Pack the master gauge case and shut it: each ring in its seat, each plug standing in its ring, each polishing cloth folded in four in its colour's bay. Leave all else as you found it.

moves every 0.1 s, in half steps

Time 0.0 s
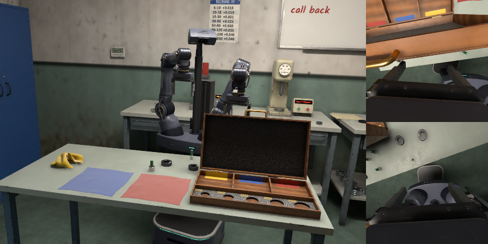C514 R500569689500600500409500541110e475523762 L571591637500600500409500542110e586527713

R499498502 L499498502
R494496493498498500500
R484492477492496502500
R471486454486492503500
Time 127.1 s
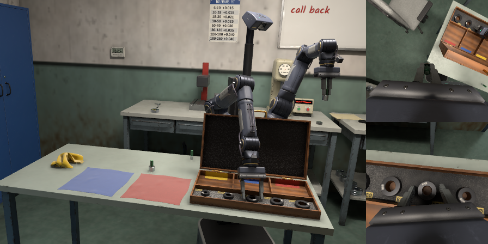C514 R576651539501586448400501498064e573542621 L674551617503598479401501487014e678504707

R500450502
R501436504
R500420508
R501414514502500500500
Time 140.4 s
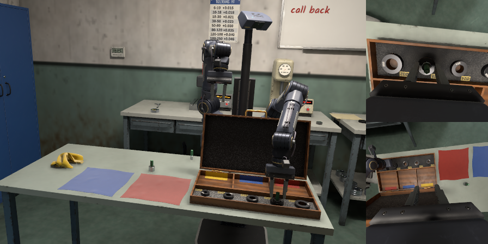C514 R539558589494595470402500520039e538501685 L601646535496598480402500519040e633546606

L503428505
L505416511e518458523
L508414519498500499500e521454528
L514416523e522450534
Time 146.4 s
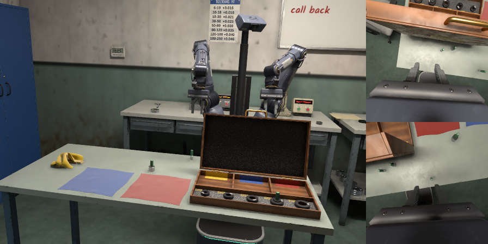C514 R519591659496598483404500527039e527501740 L615585644496592462401501512040e669504719

R488590527502502500500 L442574507494500501500
R494590520e529500450 L441570502494500501500
R499594515 L439568494494500501500
R501596512 L437566486492498502500
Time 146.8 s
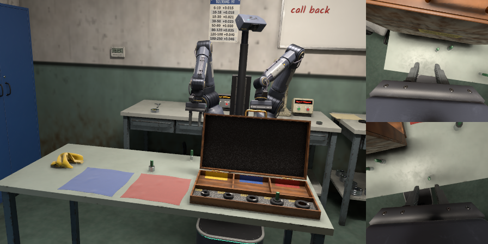C514 R518610663496599484404500528039e532501731 L603600644496591459401501512040e660504705

R499600513500502500500 L434566481492498502500
R497594513 L434560474492500502500
R499576513 L436560472492500502500
R502552510500500500500 L435560470490500502500
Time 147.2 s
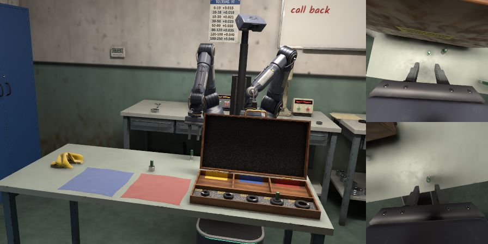C514 R517630666495599485404500529039e533506715 L589614638495589454401501511040e644508690

R501526506 L434562472490500502500
R501506504 L438560472492498502500
L438562472492498502500
L438558473492500502500
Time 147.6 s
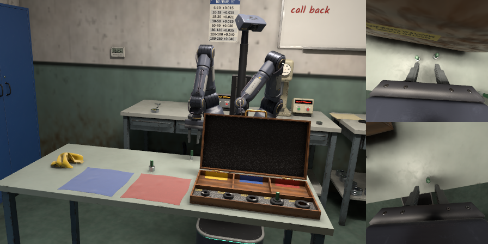C514 R517633666495599485404500529039e533507712 L576627632495586449401500510040e625516681

L448548479492500502500
L463534484
L482516492496500501500
hold
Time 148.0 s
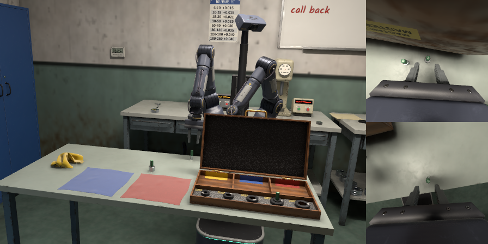C514 R517633666495599485404500529039e533507712 L567635629495584446401500510040e614522677

hold
L502498501
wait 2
R502500501 L502500501
L504500501
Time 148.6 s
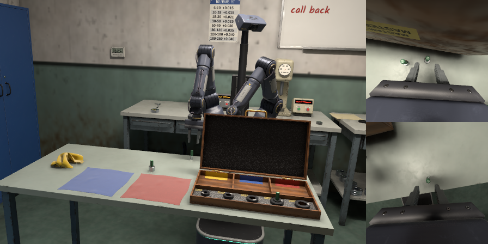C514 R517634666495599485404500529039e533507712 L567636629494584446401500510040e614522677

hold
R502498501
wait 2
R498510500500496500500 L499510496500498500500
R495524497502490500500 L495524489500494500500
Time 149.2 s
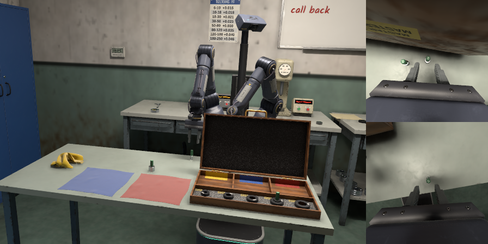C514 R517634666496599485404500528039e532508711 L568636628495584446400500510040e613523677

R492540494502484500500 L493536479500492500500
R491546490500482500500 L493540477500492500500
R494542493 L495536479
R497534495 L498530482
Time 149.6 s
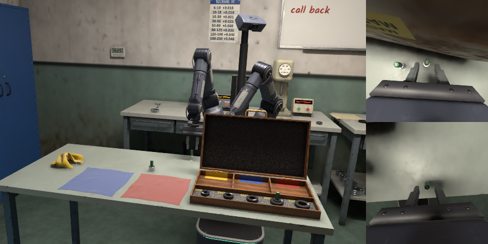C514 R515643664497599485402500518039e527513703 L566644623498584446400500505040e608530673

R501528498500498500500 L500524484
R501528498 L501524487
R501524498 L501518487
R502518500 L502514491
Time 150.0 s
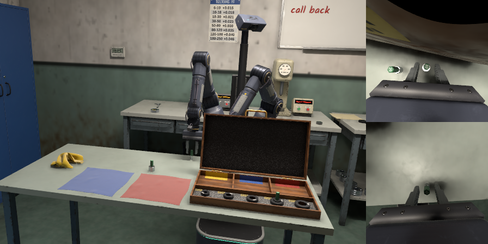C514 R515649663498599485401500517039e525517697 L566649620497584446400500505040e606534670

hold
R502500501
hold
R502498501500500500460 L502498501500500500460
hold
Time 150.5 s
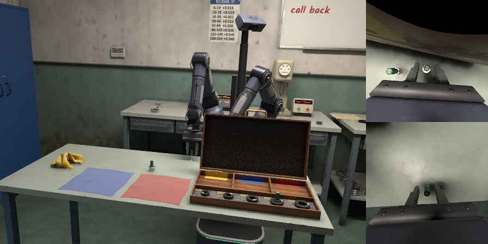C514 R515650663498599485401500517039e525518696 L566650620497584446400500505040e605534670

hold
hold
hold
hold
